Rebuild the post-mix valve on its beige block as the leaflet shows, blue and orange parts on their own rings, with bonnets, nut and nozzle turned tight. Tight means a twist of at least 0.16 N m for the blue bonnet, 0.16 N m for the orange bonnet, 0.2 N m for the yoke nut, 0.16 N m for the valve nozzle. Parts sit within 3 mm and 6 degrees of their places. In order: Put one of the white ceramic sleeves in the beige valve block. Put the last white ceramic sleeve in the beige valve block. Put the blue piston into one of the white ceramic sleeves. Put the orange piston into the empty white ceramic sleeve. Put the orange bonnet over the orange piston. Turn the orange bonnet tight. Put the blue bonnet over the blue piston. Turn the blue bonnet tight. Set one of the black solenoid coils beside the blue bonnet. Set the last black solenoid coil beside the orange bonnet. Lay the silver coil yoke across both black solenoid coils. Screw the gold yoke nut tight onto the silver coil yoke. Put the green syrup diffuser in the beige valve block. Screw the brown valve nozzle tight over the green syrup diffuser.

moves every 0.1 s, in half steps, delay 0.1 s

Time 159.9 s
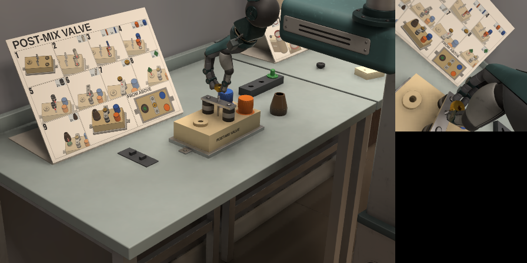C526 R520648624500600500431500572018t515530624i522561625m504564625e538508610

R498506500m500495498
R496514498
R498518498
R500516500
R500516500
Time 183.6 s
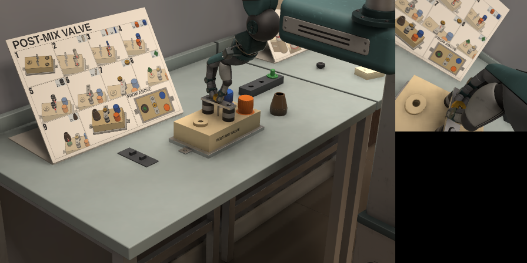C526 R519655624491599494443500582015t518533623i519561624m504563624e536516614

R512498507496508502500
R510498508498506502500t501533484
hold
R510498506
hold
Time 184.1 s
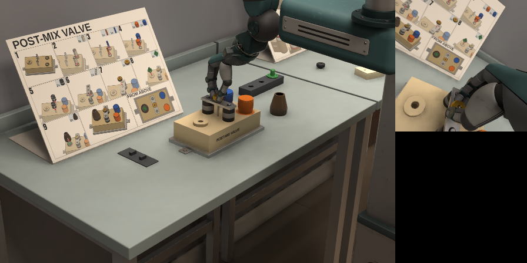C526 R519655624489599494446499584014t521532623i519561624m504562624e536516614

Rt499526489i501484493m500492497
R508498504500498498500t499509497i501494498m500497499
R506498502502494494500t500499500i500501500m500501500
R502498500504486492500t499497500i499503500m500503500
R500498498506484490500t499496500i499504500m500505500
R500498498504488494500i499502500
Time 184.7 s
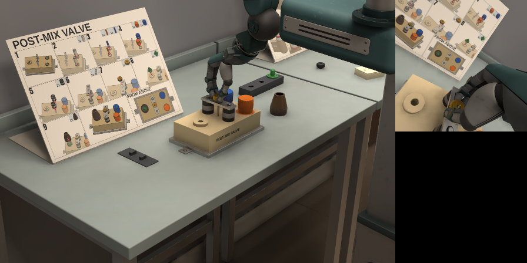C526 R520655624493600495441500581019t522530624i519564625m504564624e536516614

R500498500502496498500i499501500m500501500
R500500500
hold
R498500498502496498500t498496500i501503500m500502500
R498500496511474487500t496496501i502504501m500503501
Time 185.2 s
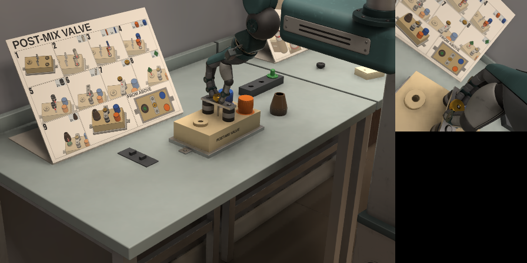C526 R520655624496600497437500578024t521527624i518567625m504567624e536515613

R496500496525452477500t496496501i502503501m500503501
R498502494535438474500t496498500
R498502490541434474500t497501500i501499500
R500502490541440478500t499506499i501496499m500499500
R502504490539450484500t500512498i500492498m500496499
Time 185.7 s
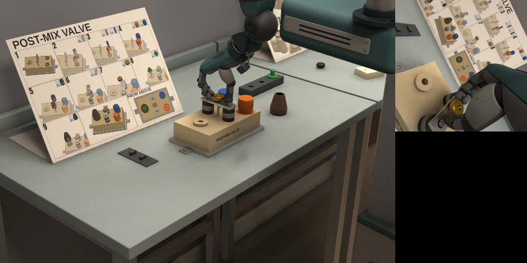C526 R519655623511596525409500541031t516524624i521570626m504570625e533516611

R502504494524470491500t501517496i500489497m501494499
R500502498510488498500
Rt499494501i500504501m500501501
Ri500505502m500502501
Rt500502500i500501500m500499500
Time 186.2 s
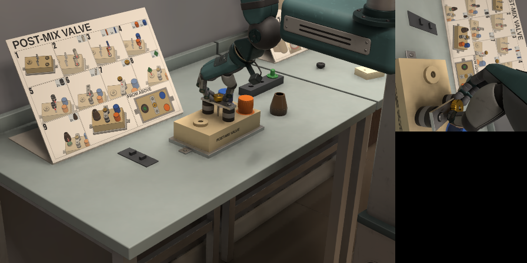C526 R520656623510591541403500523023t515528624i521566625m504567625e531520610

R500500500498502500500t502520495i500488497m500494498
R500498500t504533487i499479492m500489496
R498498502496504500500t504532486i499481493m500490496
R498498502492510502500t504533484i499481492m500489495
R498498506482524507500
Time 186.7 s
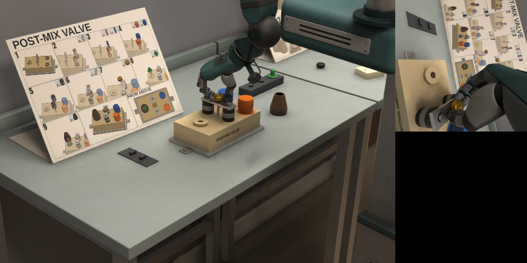C526 R520656623511592538403500525017t515532624i521563624m504565625e531519610

R496496508471538511500
R498496510467548516500
R499496512467550518500
R500496510471552519500
R503496512473552523500
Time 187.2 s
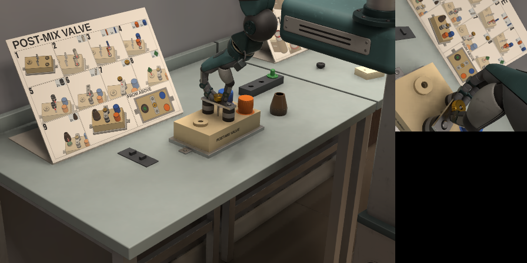C526 R519656623508599511418500557016t512532623i521561623m503565624e534516611

R505496512475552525500
R507496512477550525500i499486494m501487495
R508498510485534517500t501529486i499486494m501489496
R512500507t497522489i499486494m501487496
R514500503t496514494i499486495
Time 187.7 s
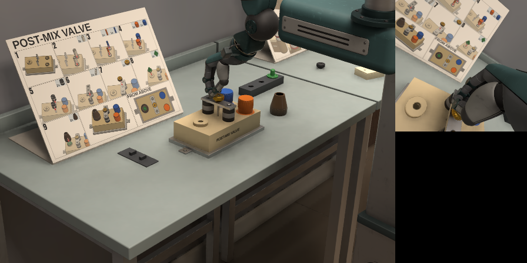C526 R518655624490599494444500583000t524551616i521555621m504562623e536516613

Rt496514493m501488496
R512500501t495512494m501488496
R510496502t494507497i501490496m500491497
R506492500t493501500i501494498m500493498
R504482498498500500500t493498502i501495499m500495499
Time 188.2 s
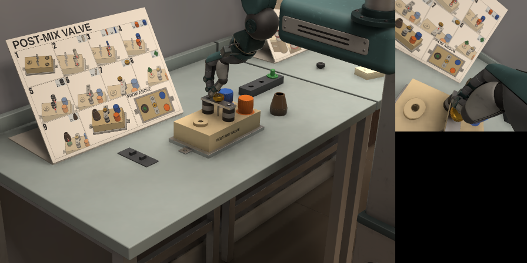C526 R518655625490599494444500583000t524551618i520556623m504560624e536515613

R502476496t493497502i500495499
R500474496t493493503i500498499m500498499
R500476498t492484504i501505500m500506500
R500486500t492478505i501510500m499511501
R500494500t496482503i501510501
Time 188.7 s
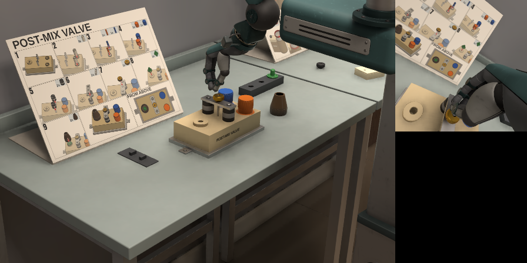C526 R518649624490599493444500583005t517540622i521560624m505561624e537510611

Ri500506501m500505501
R500500500
R502500504
R507494514500504500500
R513490527500508500500t500499500i500501500m500501500
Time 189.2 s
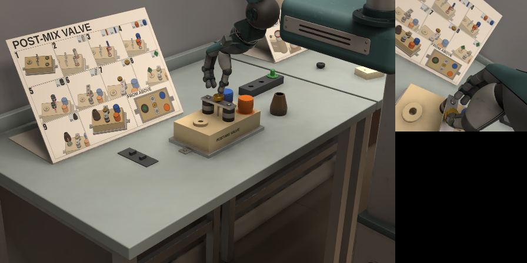C526 R518649624490599493444500583027t515526624i521568625m504568625e538509611

R522490545500512498500
R531492565502514498500
R540494582504516498500
R549494594504518496500
R553496600502520496500
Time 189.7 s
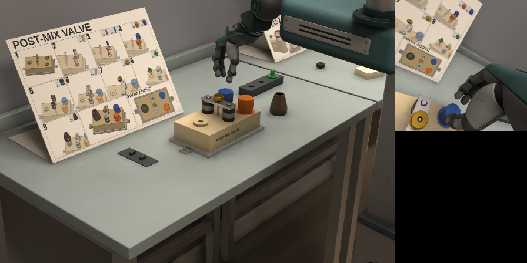C526 R525647639490599496455500589029t515525624i521569625m504569625e546507616

R553498600502518496500
R553502600502516496500
R553502600502516496500
R553506600502514496500
R553508600502512496500
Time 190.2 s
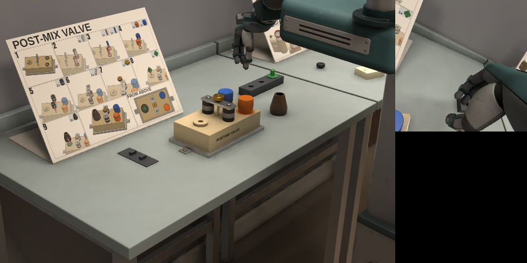C526 R538647665493600498469500595029t515525624i521569625m504569625e559507624

R551512600502512496500
R551514598502512496500
R551516598502510496500
R553518598504508496500
R551522598504508496500
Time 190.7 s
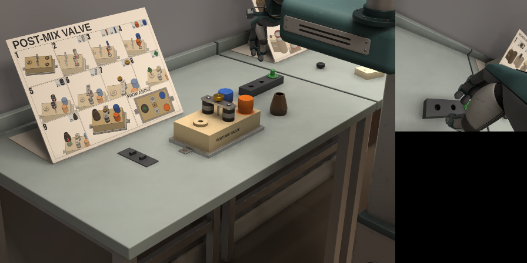C526 R551650690497600499479501598029t515525624i521569625m504569625e569515632

R551522594502508496500
R546522584502506496500
R539522570502506498500
R526526549
R516526531502502500500
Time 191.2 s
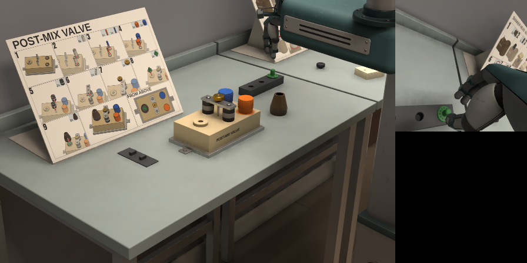C526 R562656711500600500485500599029t515525624i521569625m504569625e577527637

R507518514
hold
R502500500500500500500
hold
hold
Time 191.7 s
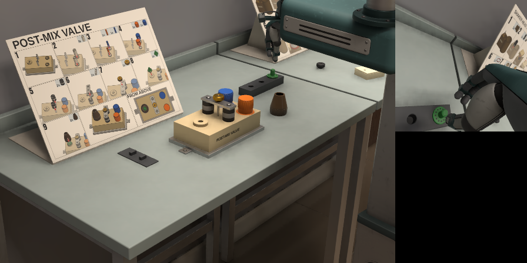C526 R563659714500600500485500599029t515525624i521569625m504569625e578533638

R498518498t500503500i500497500m500497500
R498536498m500499500
R498546498t500503500i500496500m500496500
R498544500t500503500i500495500m500495500
R498536500t500503500i500495500m500495500
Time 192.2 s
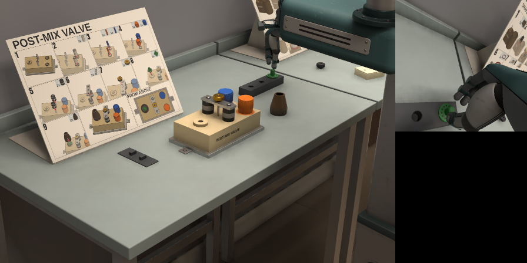C526 R563666714500600500485500599022t515528624i521565625m504566625e578538639

R500524500t500503501i500495500m500495500
R500512500t500503501i500495500m500495500
R500506500t500504500i500495500m500495500
R500502500t500506500i500494500m500495500
Rt500506500i500494500m500500499
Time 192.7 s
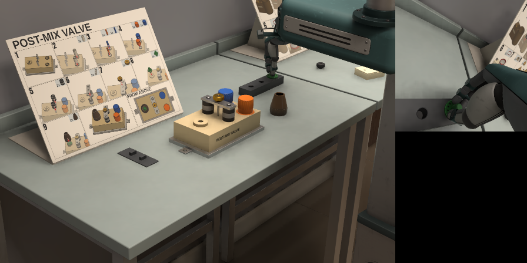C526 R563671714500600500485500599010t515533625i521557626m504558626e578544639

Rt500501500i500497500m500499500
Rt500505498i500496498m500496499
R500498500t500509496i499494497m500494498
R500484500
R500466498t501509497m500496498
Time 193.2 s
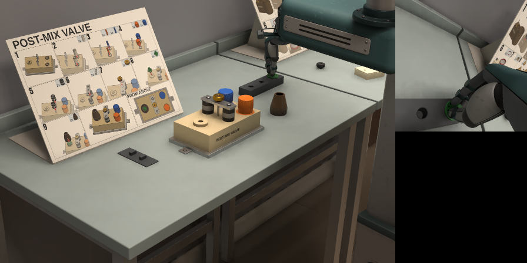C526 R563671714500600500485500599005t515535624i521554625m504557626e578544639

R498446494
R493434486500498500500
R478442459500494500500
R460458428500490500500t501510497i500495498
R452472410498488500500t501511497i500494498m501495498
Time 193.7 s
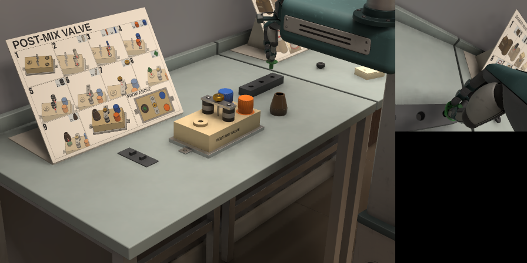C526 R560658708500600501483499598005t515535624i521554625m504557625e577530638

R449476406498488500500t501512496i500493497
R449480406498486500500
R447480404500484500500
R447480404500484500500i499495498m500494497
R447480404498484500500
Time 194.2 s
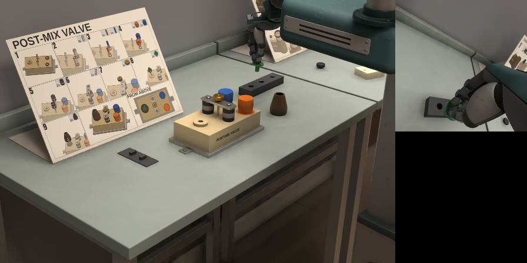C526 R546651682500600501469499595003t516536624i522553625m504557626e566514631

R447482404498482500500
R447480406498482500500
R447480404498480500500
R447480404498480500500
R447482404500478500500
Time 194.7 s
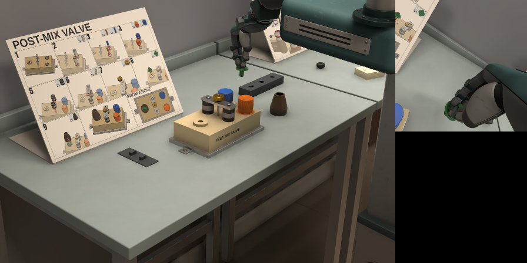C526 R535646660500600500455500589003t516537624i521553625m504557625e558507624

R447482402500478500500
R445480405498476500500
R445480405498476500500
R445486403500474500500
R447494402500472500500
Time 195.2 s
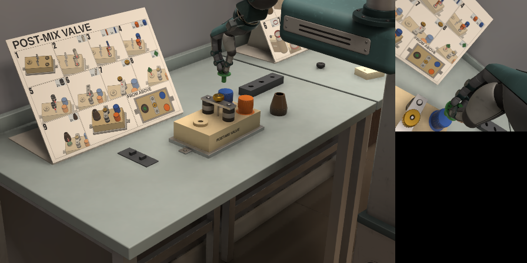C526 R522641636500600500437500578003t516537624i521553625m504557625e547501613

R447508402498472500500
R449524408498474500500
R460544428498480500500
R471556449500484502500
R482552469500490502500
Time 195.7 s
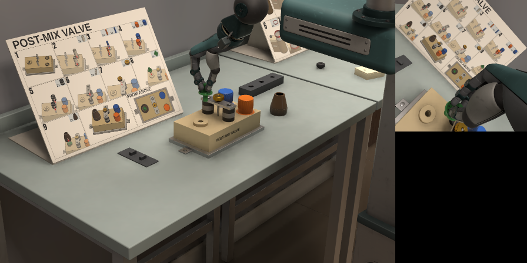C526 R510649614500600500421500562003t516537624i521553625m504557625e531508602

R489542481t499507498i499498499
R494522490
R498508496i499497499
hold
hold
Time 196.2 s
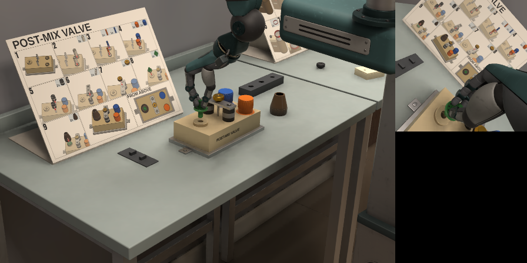C526 R508654611500600500420500560004t515536624i521554625m504557625e527514602

R502508498
R502514498
R502518500
R500516500
R500522500
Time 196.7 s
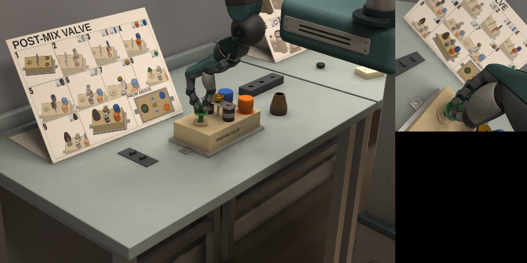C526 R509657611500600500420500560004t515536624i521554625m504557625e526517603

R500526498
R500520498
R500512498500498500500
hold
hold
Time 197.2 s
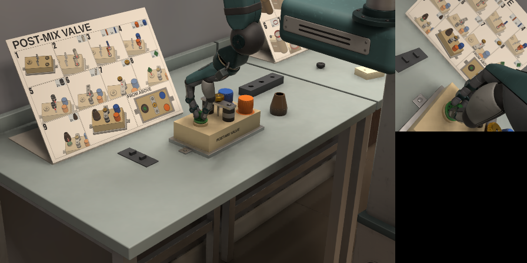C526 R508662611500600500420500559004t515536624i521554625m504557625e525521604

hold
Rt500504499i500499500m500497499
R500498500t501500500i500499500m500499500
Rt500498500i500502500m500502500
Rt500496500i500504500m500504500
Ri500505500
Ri500503500m500503500
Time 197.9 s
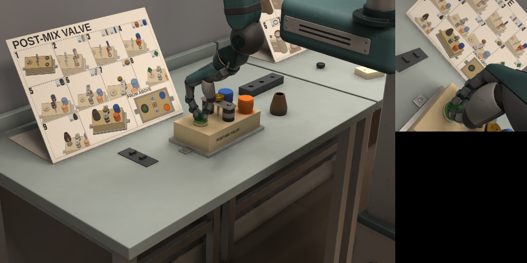C526 R508661611500600500419500559009t515533624i521556625m503559626e525521604

Ri500504500
R500488500
R502472500t500499500i500504500m501502499
R506450506500502500500t500487500i500515500m501513499
R515434513500506500500t500482500i500518500m500517500
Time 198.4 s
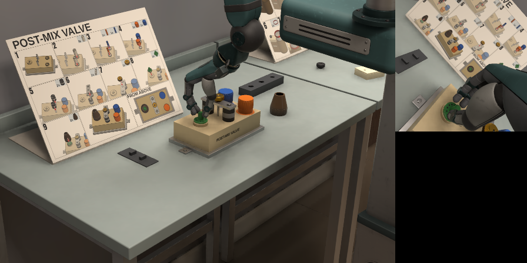C526 R509659611500600500419500559016t515531624i521561625m504563625e525519603

R536444534500514500500
R563468559500524500500
R580488576500532500500m500502500
R586496582500534500500
R586502582500534500500
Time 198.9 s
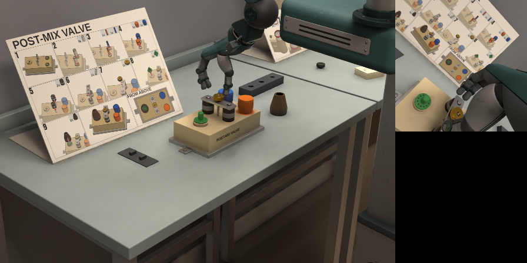C526 R520648621500600500430500571050t515514624i521579625m504579625e537508609

R588506582500534498500
R588510582500534498500
R590512584500534500500
R590516584502532500500
R590518582502530498500
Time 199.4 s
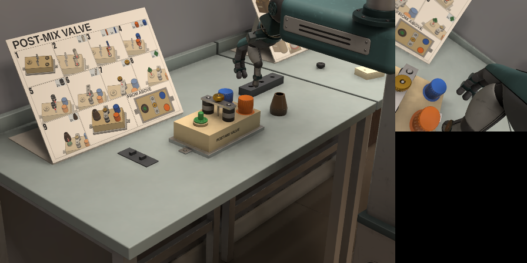C526 R541649641499600499455500589051t515513624i521579625m504580625e555509623

R582520574500526498500
R571520565500522500500
R554524547502516500500
R538528530502510500500
R521520515500506500500
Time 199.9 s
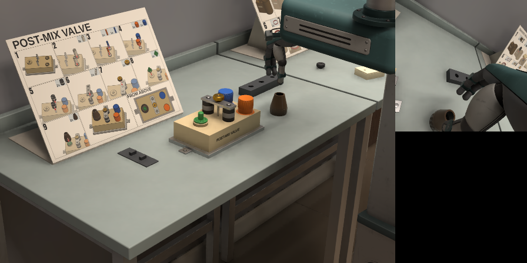C526 R560655659500600500476500597051t515513624i521579625m504580625e571515633

hold
R504502502
hold
hold
hold
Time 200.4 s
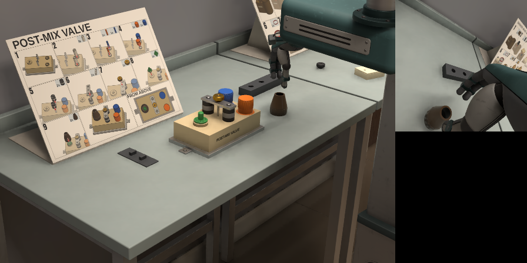C526 R562657660500600500478500597051t515513624i521579625m504580625e572517633

R500522500t500502500
R498542500t500506500i500497500m500498500
R498554500500498500500i500496500m500495500
R500552500t500505500i500495500m500495500
R500542498t500504500i500496500m500495500
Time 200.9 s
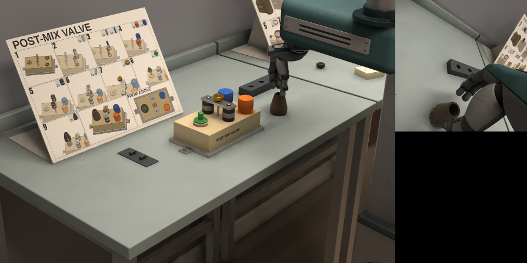C526 R562666660500600500477500597043t515518624i521576625m504576625e572524635

R500528500t500503500i500496500m500495500
R500514500t500503500i500496500m500495500
R500508500t500503500i500496500m500495500
Rt500504500i500496500m500495500
R500500500500500500500t500499500i500496500m500501500
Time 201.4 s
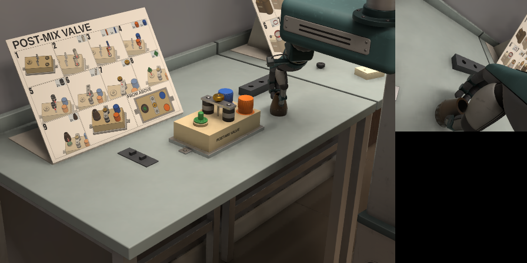C526 R562671660500600500477500597032t515522624i521569625m504569626e571531637

Ri500496500m500501500
Rt500503500i500499500m500498500
R500498500t500509498i500498499m500496499
R500486500t500508499
R498470498t500508499i500497499
R489452489500496500500t500508498i500496499m500496498
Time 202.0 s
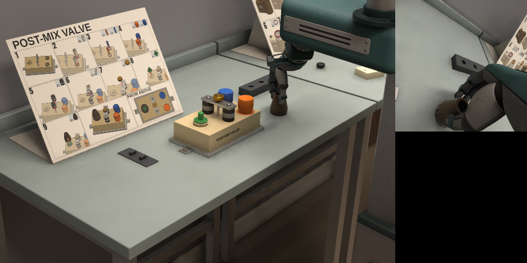C526 R562669660500600500477500597030t515523624i521568625m504569626e571528636

R477440477500492500500t500509498
R460436462500486500500i500495499m501495499
R446436451500482500500t501510498i500494499
R437436443500480500500t501512498m501494499
R435438441500478500500t501513497i499493498m500493498
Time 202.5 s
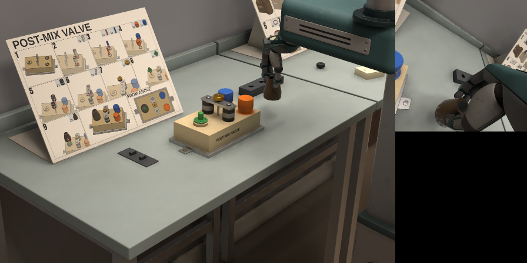C526 R553654652500600500467500594029t515524624i522567625m504569626e563512628

R431444439498476500500
R429454435498474500500
R425464432498472500500
R420474428500472500500
R420484426500470502500
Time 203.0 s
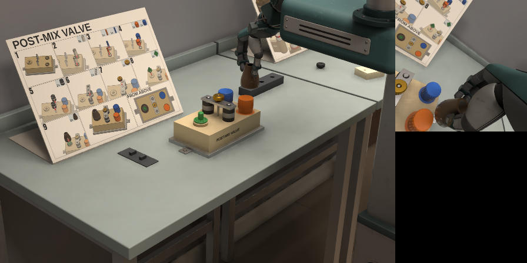C526 R537642638501600500448500586029t516524624i521567625m504569626e553501618

R418490426500470502500
R418496424498468500500
R420502426498470500500
R429516433498474500500
R441528445500478502500
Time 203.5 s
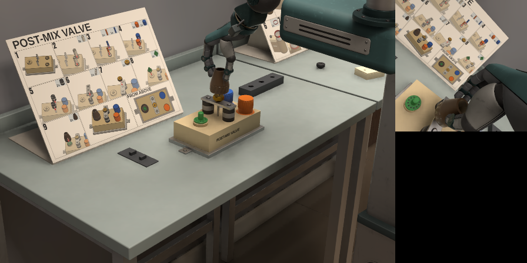C526 R518640620501600500427500569029t516524624i521567625m504569626e539499604

R460534464500486502500
R477532479500492500500
R490520490t500508498i500496499m500495498
hold
hold
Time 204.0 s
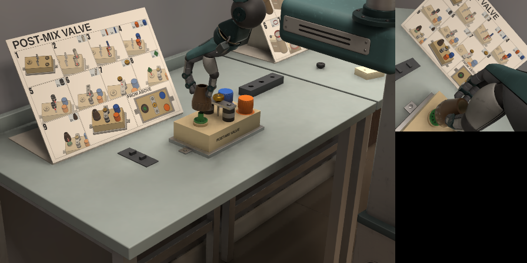C526 R509647612501600500420500559029t516524624i521567625m504569626e530506600

hold
R498506500
R498514500500500500500
R498518500
R498516500
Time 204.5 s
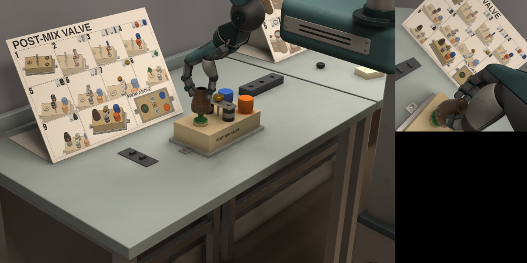C526 R508649611500600500420500559029t515523624i521567625m504568625e529508601

R500520500
R500526500
R500530500
R500530500
R500520500
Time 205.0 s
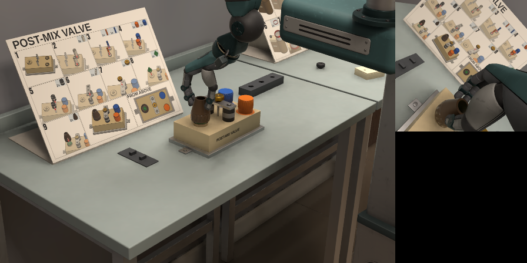C526 R508655611500600500420500559029t515523624i521567625m504568625e527514602

R500510500
Rt501511498
R500504500t501512498
Rt501513497i500495499m501495498
Rt501514497
R502504500498504502500t501515497i500494499m501494499
R504504502489524511500t501516497i499493499
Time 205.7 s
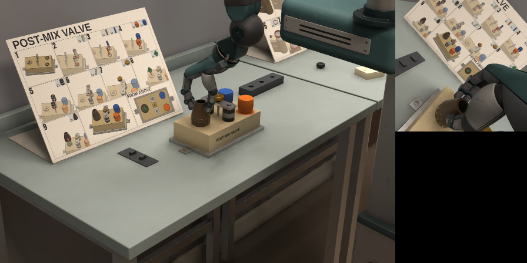C526 R508657611500600500420500560029t516523624i521567625m504568625e526517603

R508504504475548523500m500493498
R512506505468568540500
R514508505464578552500t501512497i500494498m500494498
R514510501467574560500t500504499i500498499m500498500
R514508499475556553500t500499500i500501500m500501501
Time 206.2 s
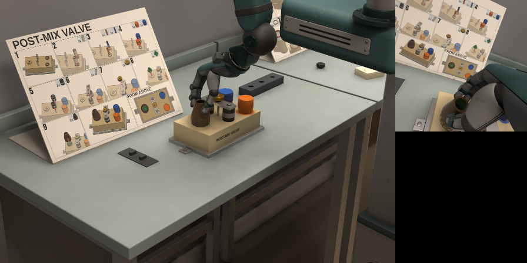C526 R509657612459590486464498593030t515524624i522567625m504570625e527526608

R506504498494512510500t500497500i500503500m500503500
R496500498512468465500t500497500i500503500
R488498497529434443500
R488496495537416438500
R490496492547406444500
